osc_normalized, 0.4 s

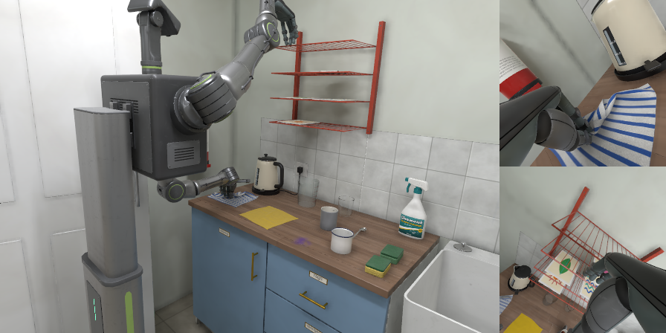R 709 34 1715, 0 0 -100, 100 0 0, 114, tips 18 -13 147, 25 124 148, 5 125 149, -15 125 145, -33 123 122. L 710 344 891, 20 27 -94, -57 -75 -34, 0, tips 18 -48 150, 26 -62 150, 5 -60 150, -15 -58 145, -33 -59 130. Camera -463 -955 1497, 69 68 -24, 70 -71 3

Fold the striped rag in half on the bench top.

[0.005, 0.005, -0.002, 0.000, 0.000, 0.000, -1.00, 0.000, 0.000, 0.000, 0.000, 0.000, 0.000, 0.000, 0.000, 0.000, 0.000, 0.000, 0.000, 0.000, 0.000, 0.000, 0.267, 0.243, 0.036, -0.094, 0.082, -0.058, 1.00, 0.000, 0.000, 0.000, 0.000, 0.000, 0.000, 0.000, 0.000, 0.000, 0.000, 0.000, 0.000, 0.000, 0.000, 0.000]
